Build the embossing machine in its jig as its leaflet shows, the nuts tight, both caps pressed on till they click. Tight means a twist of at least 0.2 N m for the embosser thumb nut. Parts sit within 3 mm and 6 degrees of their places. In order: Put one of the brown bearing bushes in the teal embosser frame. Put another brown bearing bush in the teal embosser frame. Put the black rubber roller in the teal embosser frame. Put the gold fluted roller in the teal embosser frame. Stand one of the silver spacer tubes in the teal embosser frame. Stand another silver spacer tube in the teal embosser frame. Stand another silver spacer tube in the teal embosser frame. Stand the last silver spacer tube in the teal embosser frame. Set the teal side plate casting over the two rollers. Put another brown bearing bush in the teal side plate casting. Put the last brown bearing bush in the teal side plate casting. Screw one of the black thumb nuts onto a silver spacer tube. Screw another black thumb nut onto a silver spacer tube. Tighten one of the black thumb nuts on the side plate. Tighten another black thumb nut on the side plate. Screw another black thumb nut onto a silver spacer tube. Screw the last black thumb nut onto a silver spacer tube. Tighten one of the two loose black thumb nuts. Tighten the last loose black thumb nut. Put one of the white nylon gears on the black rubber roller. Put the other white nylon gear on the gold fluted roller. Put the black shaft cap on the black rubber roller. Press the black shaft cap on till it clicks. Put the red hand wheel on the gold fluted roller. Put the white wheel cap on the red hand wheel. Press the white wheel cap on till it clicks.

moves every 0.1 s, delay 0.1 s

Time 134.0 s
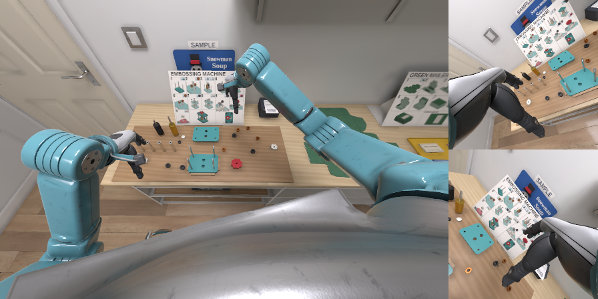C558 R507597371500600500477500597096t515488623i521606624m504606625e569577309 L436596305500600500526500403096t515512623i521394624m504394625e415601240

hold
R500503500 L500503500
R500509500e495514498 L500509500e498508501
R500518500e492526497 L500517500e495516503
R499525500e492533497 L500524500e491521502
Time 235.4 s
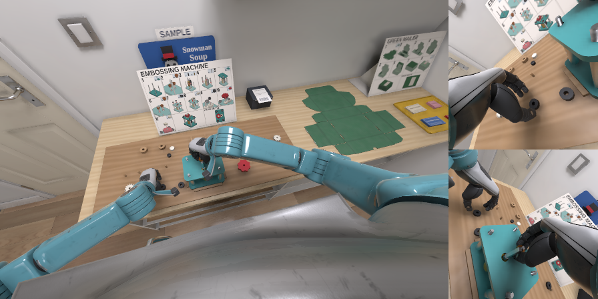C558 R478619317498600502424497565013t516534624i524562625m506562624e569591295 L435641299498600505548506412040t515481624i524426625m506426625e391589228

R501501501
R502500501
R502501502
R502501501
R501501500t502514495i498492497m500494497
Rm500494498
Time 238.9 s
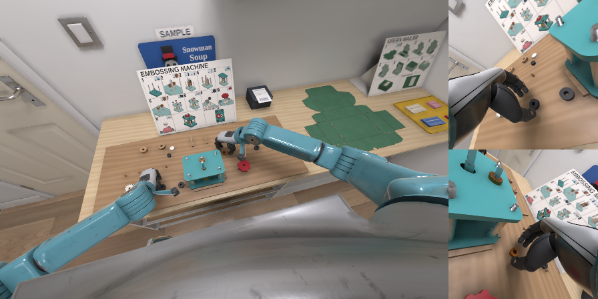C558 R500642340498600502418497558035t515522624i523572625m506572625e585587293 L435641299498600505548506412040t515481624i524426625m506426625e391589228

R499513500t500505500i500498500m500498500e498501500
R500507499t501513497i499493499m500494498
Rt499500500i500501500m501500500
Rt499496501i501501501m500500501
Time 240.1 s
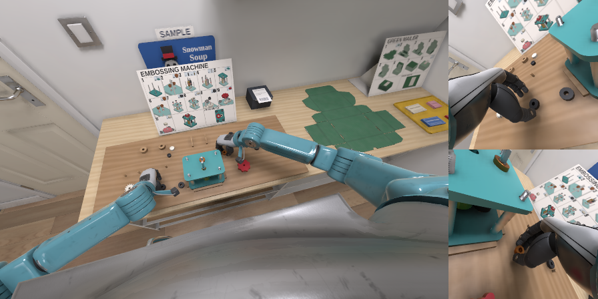C558 R500646341498600502418497558016t515531624i524561626m506562626e584587293 L435641299498600505548506412040t515481624i524426625m506426625e391589228

R500484500t502521492i498491496m500492495
R500466500500499501500t501518494m500492497
R499449498500494500500i498490497
R497439494500489500500t501518494m499491497
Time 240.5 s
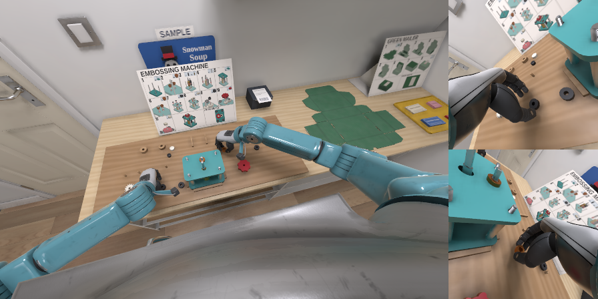C558 R500633340497600502417497555013t515533624i524561625m506562625e587583295 L435641299498600505548506412040t515481624i524426625m506426625e391589228

R491436486500485500500t501518494
R485439476499482500500t501516494i499491497
R477451465499480500500t501515495m500493497
R471464456500480500500t501513495i499492497
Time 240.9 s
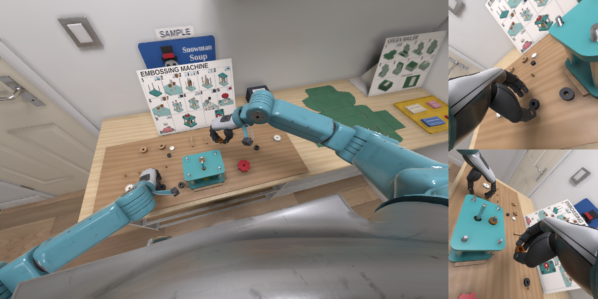C558 R494609331497600502406496534012t515534624i524561625m505561625e586575303 L435641299498600505548506412040t515481624i524426625m506426625e391589228

R469478451500483499500t501513496m501494497
R470487453499486499500t500512496i498493498
R478498466499491500500
R487506480499495501500t501513496
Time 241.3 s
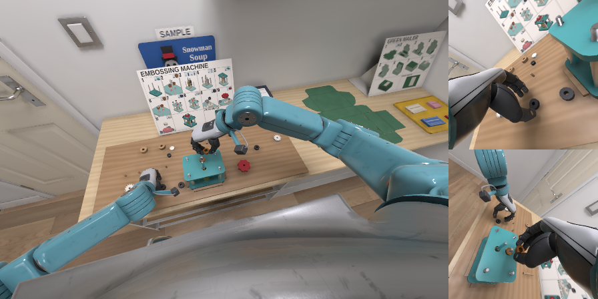C558 R482603314497600501401497514013t515533624i524561625m507562625e577576306 L435641299498600505548506412040t515481624i524426625m506426625e391589228

R494506491
hold
hold
hold
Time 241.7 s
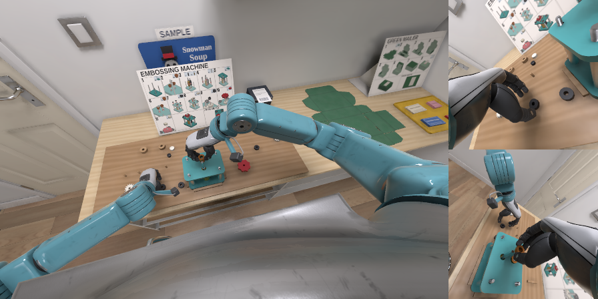C558 R481605311496600500401496513013t515533624i524561625m507562625e575578306 L435641299498600505548506412040t515481624i524426625m506426625e391589228

hold
R500501499 L500501500t500498500
R500502498 L500503500t501492499i500503500m500503500
R500503496 L501505500t500497500i500501500m500502500
R500503496 L501506500t500495499i500502500m500502500
R500503497 L501506500t501487497i499506499m500506498
